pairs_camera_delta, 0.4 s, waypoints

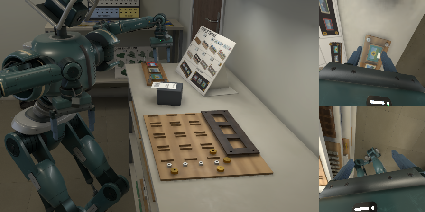R -273 81 1259, -3 92 39, -84 19 -51, 110. L 14 -239 2045, 5 94 35, -99 9 -11, 56. Base. Camera 1513, 3 -92 -39

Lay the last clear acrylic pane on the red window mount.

R: position x=+0 y=+0 z=+0 | L: position x=-31 y=-57 z=+137 rotation rx=+0.1 ry=+0.9 rz=-1.0 grip=-9 | base forward=+0 left=+0 turn_left=+0.0
